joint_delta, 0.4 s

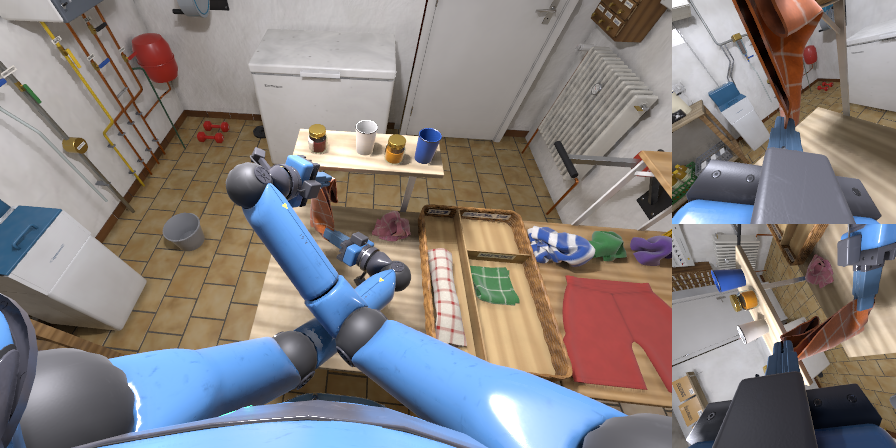R joints -49 37 90 -57 -105 145, 575 84 432, 68 -45 -58, -49 31 -82, 2. L joints -42 22 60 -81 -95 68, 563 72 228, 58 80 -14, 65 -56 -51, 2. Torso joints 801. Base. Head 6 54. Camera 103 7 917, 58 6 -81, 10 -99 0

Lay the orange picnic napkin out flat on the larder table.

R500500501500500500501 L501495510503503495501 B500500500
